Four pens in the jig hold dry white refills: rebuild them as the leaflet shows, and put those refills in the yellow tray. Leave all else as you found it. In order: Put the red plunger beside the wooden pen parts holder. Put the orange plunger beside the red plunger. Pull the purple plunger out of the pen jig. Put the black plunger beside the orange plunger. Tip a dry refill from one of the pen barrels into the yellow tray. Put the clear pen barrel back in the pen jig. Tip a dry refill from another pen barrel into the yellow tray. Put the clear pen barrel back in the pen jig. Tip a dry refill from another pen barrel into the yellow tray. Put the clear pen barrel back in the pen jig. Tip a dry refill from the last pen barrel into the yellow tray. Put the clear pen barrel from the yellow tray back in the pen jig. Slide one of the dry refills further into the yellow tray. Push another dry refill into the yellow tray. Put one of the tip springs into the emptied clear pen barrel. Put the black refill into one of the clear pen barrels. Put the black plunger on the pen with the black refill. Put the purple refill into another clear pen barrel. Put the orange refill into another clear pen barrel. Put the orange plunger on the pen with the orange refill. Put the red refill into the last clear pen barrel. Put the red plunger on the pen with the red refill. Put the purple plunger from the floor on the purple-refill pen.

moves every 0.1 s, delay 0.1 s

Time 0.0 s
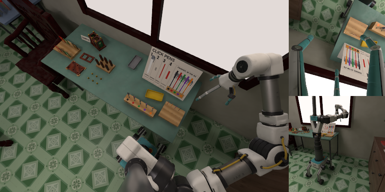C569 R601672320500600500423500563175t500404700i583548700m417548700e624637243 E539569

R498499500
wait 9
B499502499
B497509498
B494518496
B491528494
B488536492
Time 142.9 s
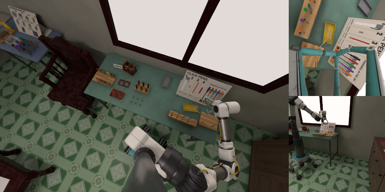C569 R633760334492591541546467582000t500493666i505502666m495502666e622712216 E539569

R468499494516509516500t500504501
R467500494516510516500t500502498i497499497m503499498
R466500494516510515500t500505496i493496495m506496496
R465500494516511515500m507496496
R464500495516511514500
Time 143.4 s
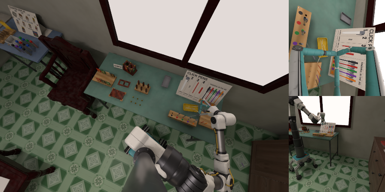C569 R619759333480575563565462566000t500494668i505502668m496503668e613720199 E539569

R463501495516512514500
R463501495515513514500
R462501494515513514500
R461501495515514514500
R460501495515514513500
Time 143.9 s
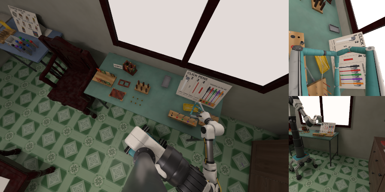C569 R605758332479555581583466544000t500494667i505502668m496502668e596729185 E539569

R459501495514515513500
R459500495514515512500
R459501495514516512500
R460504495514517511500
R462508496514517510500
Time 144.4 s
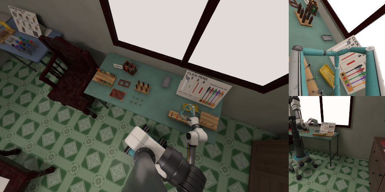C569 R589757331490533594595476519000t500494667i505502668m496502668e565739177 E539569

R464514497514518509500
R468522498514518509500
R471531498515518509500
R479542499514517508500
R486550499513516507500
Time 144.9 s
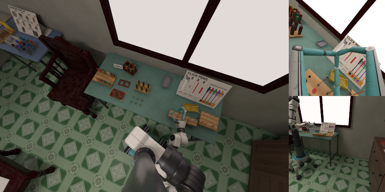C569 R577762330511513599599490490000t500494667i505502668m496502668e533739176 E539569

R493547500510513505500
R497537500507509503500
R499522500504505501500
R499511500
R499504500
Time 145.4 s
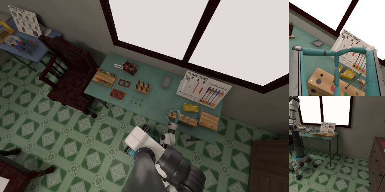C569 R574779329528500596596499472000t500494667i505502668m496502668e538741178 E539569

hold
hold
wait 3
R500500502
hold
hold
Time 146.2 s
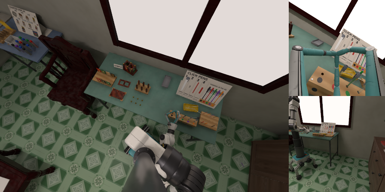C569 R574780329528500596596499472000t500494667i505502668m496502668e538741179 E539569

hold
hold
R499490500
R499480500
R498466500
R498457501
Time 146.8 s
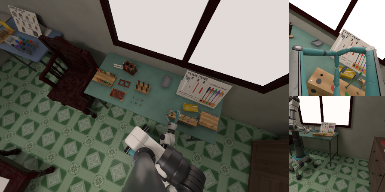C569 R574778330528500596596499472000t500494667i505502668m496502668e536741178 E539569

R499453500
R500454500500500500500
R500462500
R500472501
R499484501
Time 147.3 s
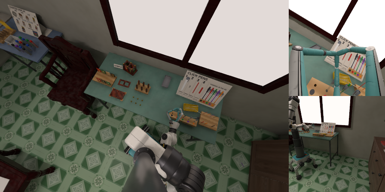C569 R575760330528500596596500472000t500494667i505502668m496502668e522737178 E539569

hold
hold
hold
hold
Rt500501502i496498501m503498501
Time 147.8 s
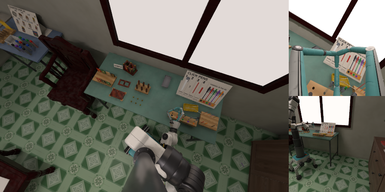C569 R575756330528500596596500472000t500494667i505502668m496502668e518736178 E539569

Rt500482519i512508518m487508518
Rt500447532i544526532m455526532
Rt500424526i562537527m438536527
Rt500437510i555532511m445532511
Rt500468499
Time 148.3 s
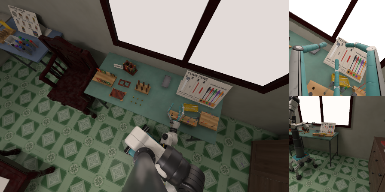C569 R575756330528500596596500472102t500438701i548528701m452528700e519736178 E539569

Rt500488498i517509497m483510498
Ri509505498
hold
R500500501501499498500t500506500i494497500m506496500
R502500500502498494500t500512500i490494500m511494500
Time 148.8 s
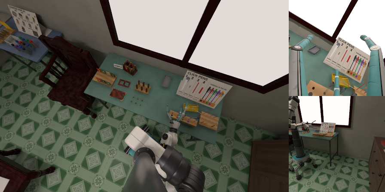C569 R575756330528500596596500472175t500404699i583548700m416548700e519736178 E539569

R505501500503496489500t500512500i490494500
R508501500505494484500t500511500i491495499m509495499
R510502500505493481500t500512500i491495500m509495500
R511502500506492479500t500511500i490494500m509494500
R512502499505491478500t500511500i490494500m510494500
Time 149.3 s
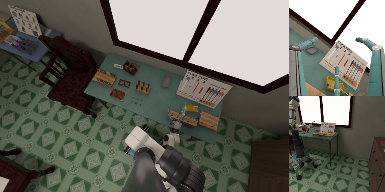C569 R577756330522491597596485477142t500423700i567539699m433539700e540739173 E539569

R511502499505491477500t500512500i490494500m510494500
R512501499505490477500t500512500i490494500m510495500
R511501500504490478500t500512500i490494500m510494500
R511501500503489478500t500512500i490494500m510494500
R511500500503489478500t500512500i490494500m510494500
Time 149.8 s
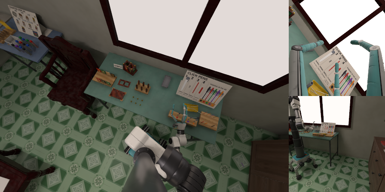C569 R580756329504480598589456487104t500443700i551529700m448530700e572736174 E539569

R511500499503489478500t500512500i490494500m510494500
R512499499502489478500t500512500i490494500m510494500
R512499500501488478500t500512500i489494500m510494500
R512498500501488478500t500512500i489494500m511494500
R512499500501487478500t500512500i489494500m511494500
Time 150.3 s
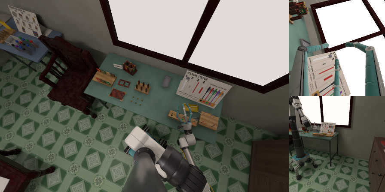C569 R583757329481479596571430498065t500463700i534520700m465520700e592729179 E539569

R512499500500487479500t500513500i489494500m511494500
R511498500499487479500t500512500i489494500m511494500
R511497500499487479500t500506500i491495500m511494500
R511497500499487479500t500504500i495497500m505497500
R512497500498486479500t500502499i498499499m502499499
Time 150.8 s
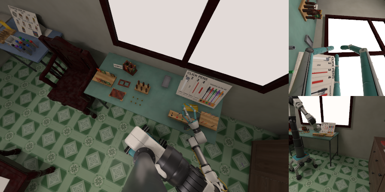C569 R587757328459488590545411509026t500482700i517510700m482510700e608720185 E539569

R512497500498486480500t500507498i493496498m506496498
R512496500497485480500t500499500i499499500m501499500
R511496501497485481500t500498501
R511496501496484481500m498501501
R511497501496484481500
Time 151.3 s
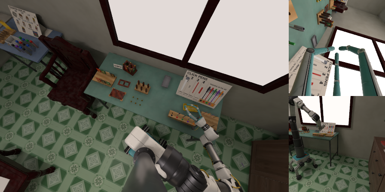C569 R591757328440506580515403518018t500484699i513507699m486508699e621709192 E539569

R511496501496484481500
R511496501495484481500
R511496502495483482500
R511495502495483482500
R511496502494482483500
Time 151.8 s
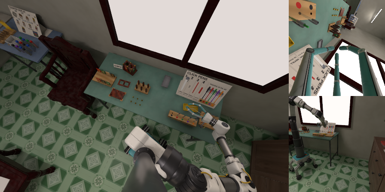C569 R595758327428528563483404524020t500483700i514508699m486508699e630698202 E539569

R511496502494482483500
R510496502494481484500
R510496502494481485500
R510496503494481485500
R510497503494480486500
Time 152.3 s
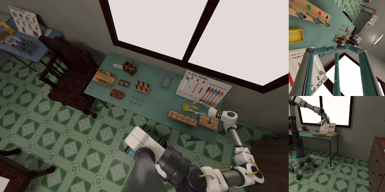C569 R600758326423550540455413522020t500483700i514508699m486508699e635689216 E539569

R510497503495480486500
R510497502495479487500
R510497502495479487500
R509497502495478488500
R509497503496478489500
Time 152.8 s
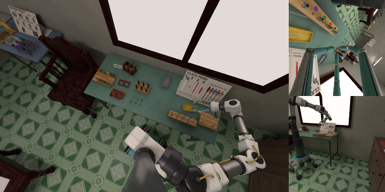C569 R605759325427567514434426512020t500483700i514508699m486508699e636682233 E539569

R509497503496478490500
R509498502497477490500
R508498502497477491500
R508498501498477491500
R508498501499477492500
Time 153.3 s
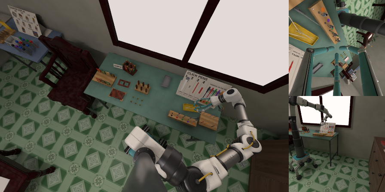C569 R611759324437577488423436491020t500483700i514508699m486508699e632677251 E539569

R509498501500476492500
R507499501500480494500
hold
hold
R499499498500498499500
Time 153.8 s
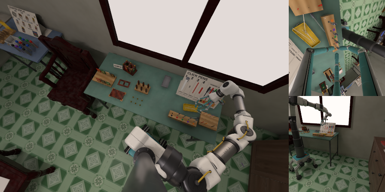C569 R616759323451582470424443469020t500483700i514508699m486508699e628673262 E539569

hold
hold
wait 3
R497498499
hold
hold
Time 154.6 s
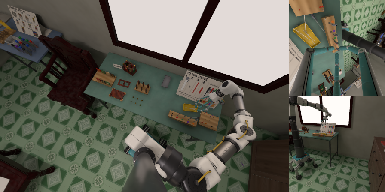C569 R616760323452582469424444467020t500483700i514508699m486508699e628673262 E539569

hold
R502499500501492498500
R505499500502485497500
R507499500503478496500
R508499500503477496500
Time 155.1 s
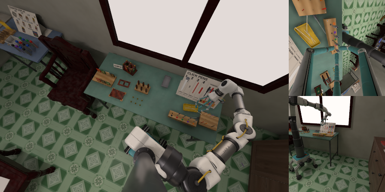C569 R617760323457584466427446459020t500483700i514508699m486508699e627672264 E539569

R508499499504476496500
R508498499505476496500
R508498498507476496500
R508498498508477496500
R508499497509478497500e508486492
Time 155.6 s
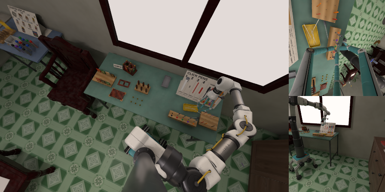C569 R623760322475588460443453432020t500483700i514508699m486508699e626668267 E539569

R509500497509478497500
R508504496510478498500
R507510496511478498500
R506526495511481498500
R504541495511483499500
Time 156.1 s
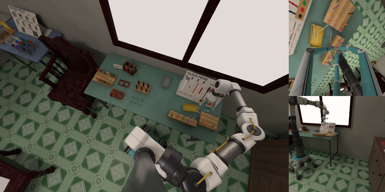C569 R628763321490594468468467411020t500483700i514508699m486508699e630663262 E539569

R501555494509487499500
R499561494507490499500
R497560493505494499500
R497556492503496500500
R497549491
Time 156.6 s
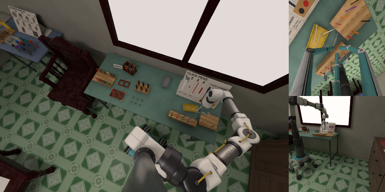C569 R629787320496597477483477404020t500483700i514508699m486508699e631672257 E539569

R497544490
R497537491501500499500
R497529493
R498518496
hold
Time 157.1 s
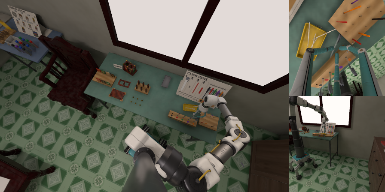C569 R628804316496597478484478404020t500483700i514508699m486508699e627683258 E539569

hold
hold
hold
R498506498
R497513497
R496520496
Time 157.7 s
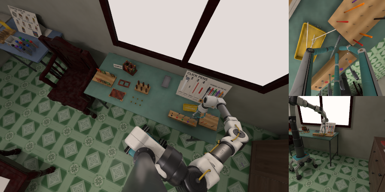C569 R628807316496598478484478404020t500483700i514508699m486508699e627685258 E539569

R497520497
R497517497
R497513498
R498510497
R499508498
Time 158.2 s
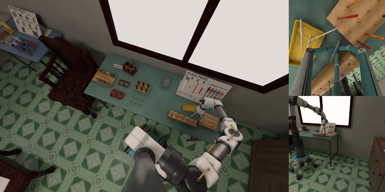C569 R627815315496598478484478404020t500483700i514508699m486508699e624690259 E539569

hold
R498502499m500501500
hold
Rt500503500i498499500m503500500
Rt500505500i496498500m504498500
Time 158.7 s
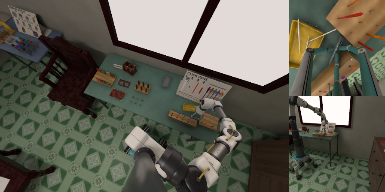C569 R628816314496598478484478404019t500484699i514508699m486507699e623691259 E539569

Rt500505500i496498500m504498500
Rt500501500i496498500m504498500
Rt500499500i496498500m504497500
Ri496497500m505497500
Ri496497500m505496500
